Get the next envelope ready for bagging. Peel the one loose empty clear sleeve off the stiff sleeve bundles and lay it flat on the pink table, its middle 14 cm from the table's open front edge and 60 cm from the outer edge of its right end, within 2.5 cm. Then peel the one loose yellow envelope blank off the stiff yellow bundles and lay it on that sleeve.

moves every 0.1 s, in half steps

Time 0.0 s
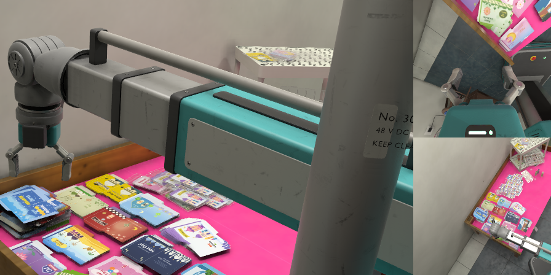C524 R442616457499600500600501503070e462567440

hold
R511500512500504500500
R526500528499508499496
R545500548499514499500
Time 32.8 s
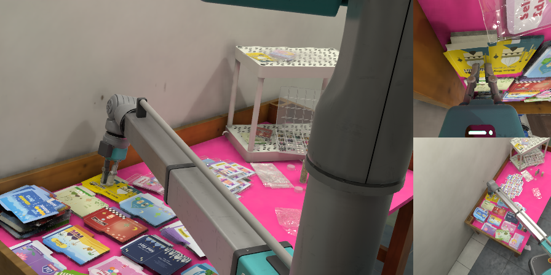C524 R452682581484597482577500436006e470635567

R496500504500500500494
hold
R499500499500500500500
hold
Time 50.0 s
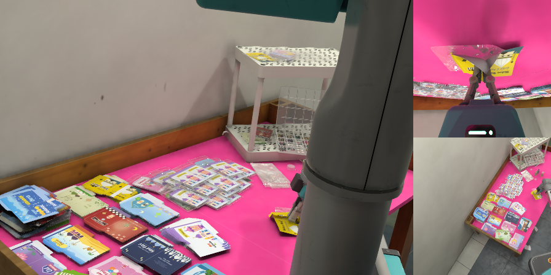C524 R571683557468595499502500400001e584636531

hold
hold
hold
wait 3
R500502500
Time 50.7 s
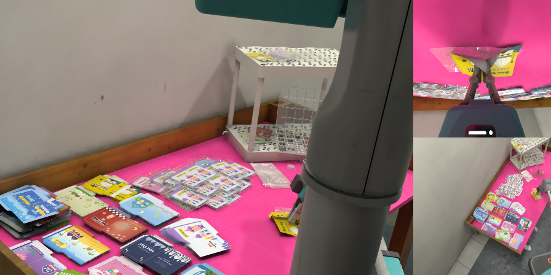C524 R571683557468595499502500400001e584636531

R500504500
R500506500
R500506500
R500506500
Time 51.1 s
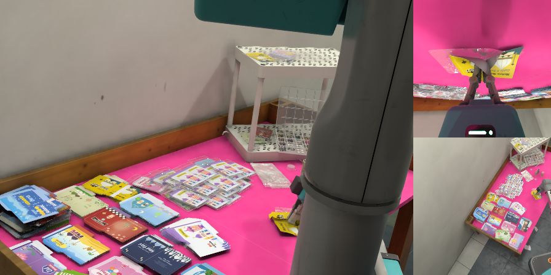C524 R571684557467595499502500400001e584638532

R500500500
hold
hold
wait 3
R500500500500500500514
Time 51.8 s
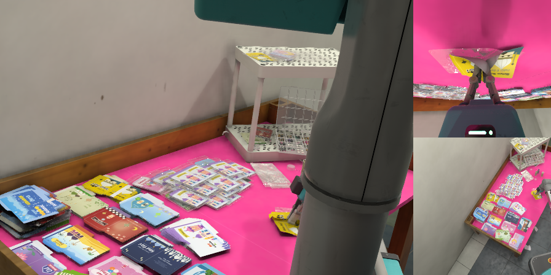C524 R571684557468595499502500400001e584637531

R500500500500500500507
hold
hold
R500500500500500500507
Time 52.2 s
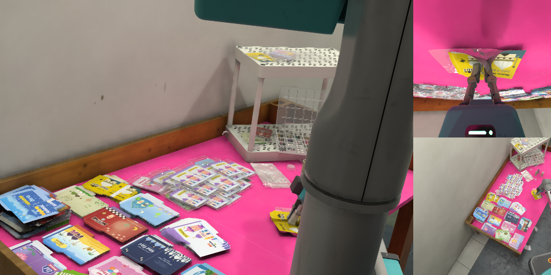C524 R571684557467595499502500400007e584637532

hold
R500500500500500497512
hold
R500502500500500497509
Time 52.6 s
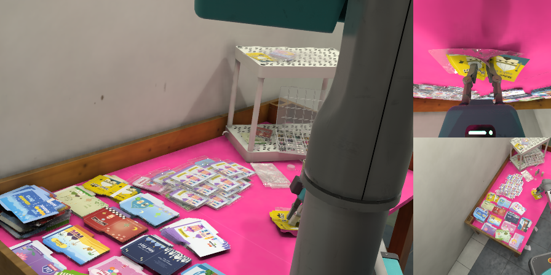C524 R571684557468595499502500400019e584637531

hold
hold
hold
R499500501
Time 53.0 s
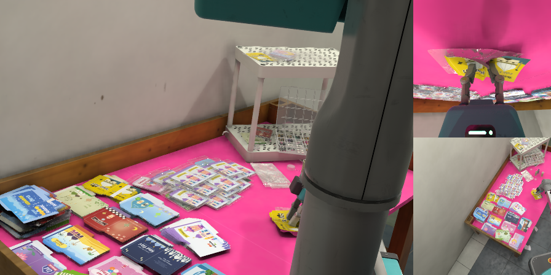C524 R571684557469595499502500400025e583637531

R499492501e500492500
R500476500e500478500
R501460499e501462499
R500448500e504456499
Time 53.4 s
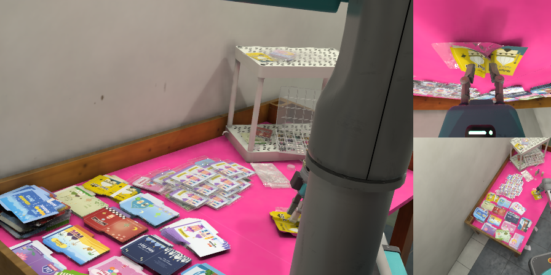C524 R571679557469595499502500400027e583633531

R500440500e506456500
R500442500e503456500
R500444500e501456499
R500444500e500456500
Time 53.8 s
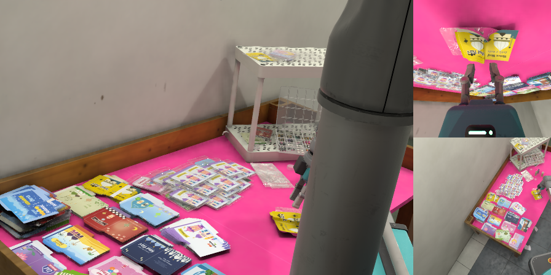C524 R571670557468595499502500400027e584623532

R500448500e500456500
R500460500e496460498
hold
hold
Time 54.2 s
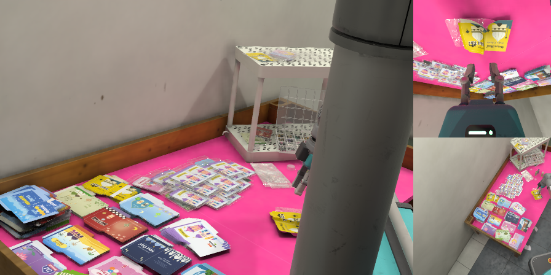C524 R571661557469595499502500400027e583615532

hold
R502504493500500494515
R505506487500500486529
R508506485502500482500
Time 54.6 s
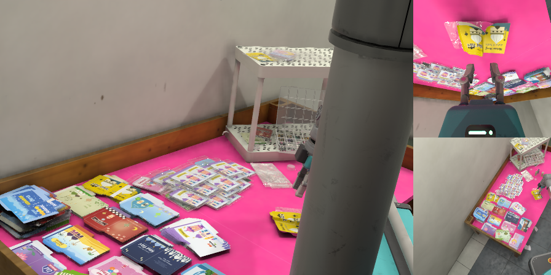C524 R571662556472596499502500400029e582615530

R506506486502500482500
R503504492500500489500
hold
hold
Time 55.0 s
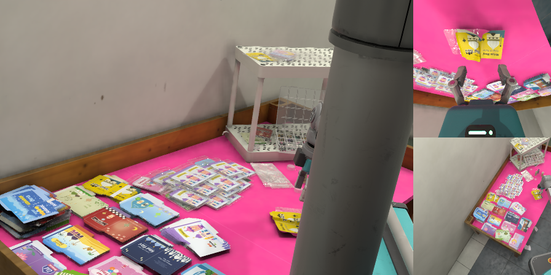C524 R572663554482598500502500400056e579615528

hold
R500504500
R500516500e500516500
R500532500e500532500
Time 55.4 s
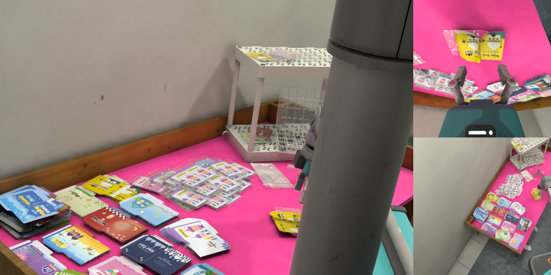C524 R572665554482598500502500400056e579616528

R500546500e499542501
R500556500e497546500
R500556500e497544500
R500558500e497544500
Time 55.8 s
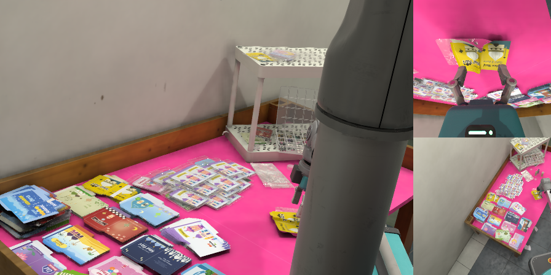C524 R572676554483599500502500400056e579626528

R500556500e500544500
R500552500e500544500
R500540500e503540500
hold
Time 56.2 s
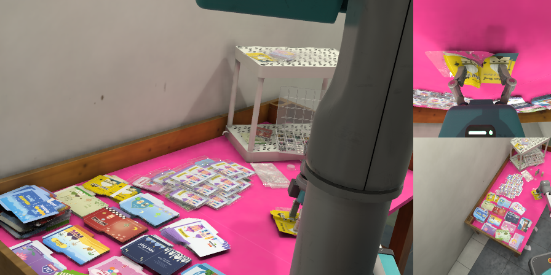C524 R572685554482598500502500400056e579636528

hold
hold
hold
R500502500
R500504500
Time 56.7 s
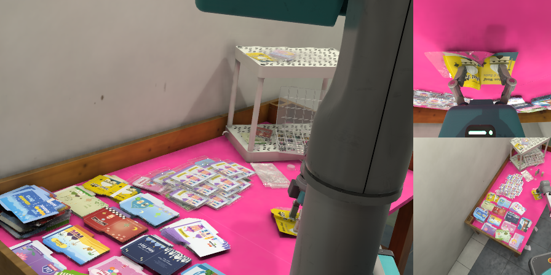C524 R572684554482598500502500400056e579636528

R500506500
R500506500
R500506500
R500500500
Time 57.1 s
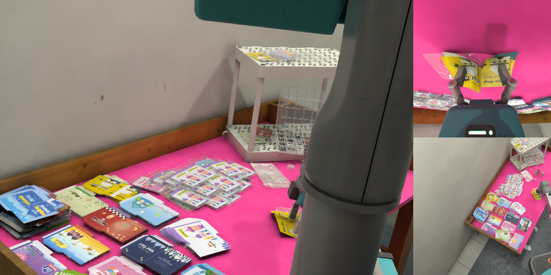C524 R572685554482598500502501400057e579638528

hold
hold
hold
hold
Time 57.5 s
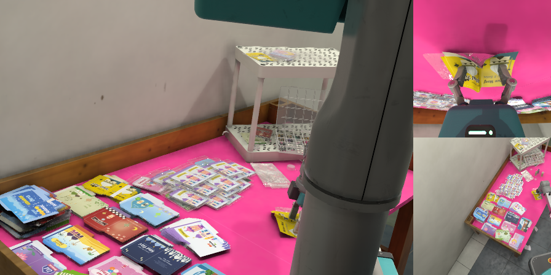C524 R572685554482598500502501400056e579637528

R500498500
R500490500e500490500
R500476500e500476500
R500460500e500464500
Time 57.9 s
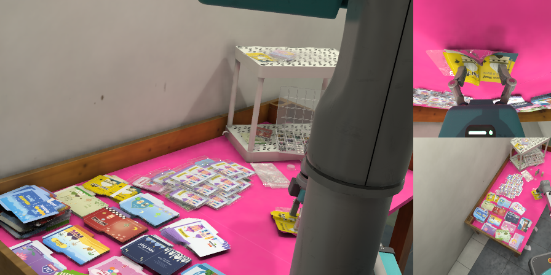C524 R572682554482598500502500400056e579635528

R500448500e503456500
R500440500e503454500
R500442500e503456500
R500444500e500456500
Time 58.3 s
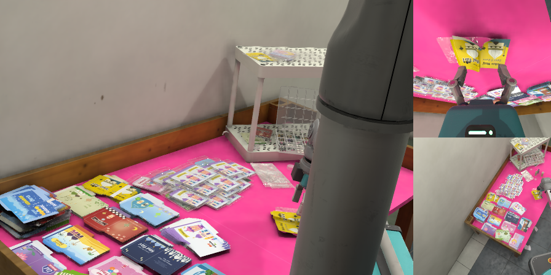C524 R572673554481598500502500400056e579625528

R500442500e500456500
R500448500e500456500
R500460500e497460500
hold
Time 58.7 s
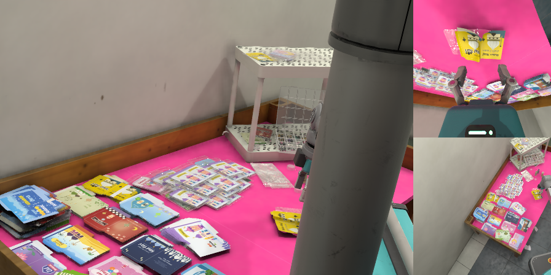C524 R572663554482598500502500400056e579615528

R500496500
hold
hold
hold
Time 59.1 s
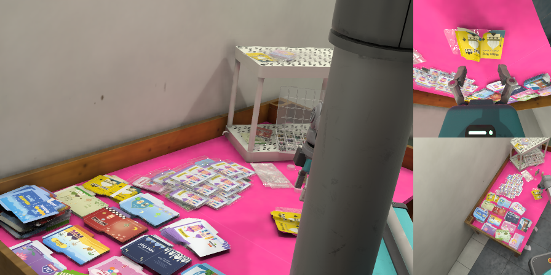C524 R572663554482598500502500400056e579615528

hold
hold
hold
hold
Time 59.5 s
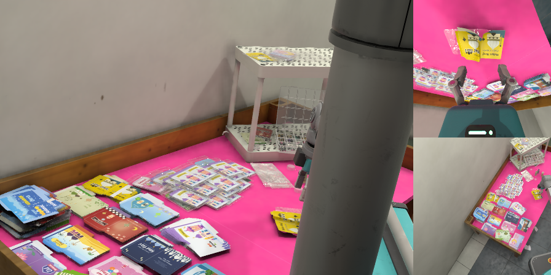C524 R572663554482598500502500400056e579615528

hold
hold
hold
hold
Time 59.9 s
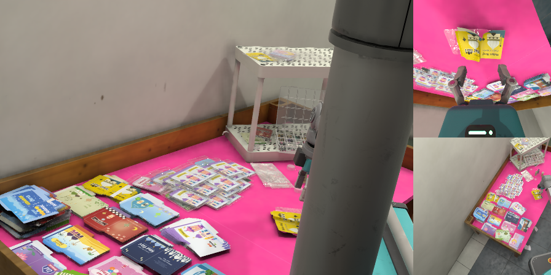C524 R572663554482598500502500400056e579615528

done
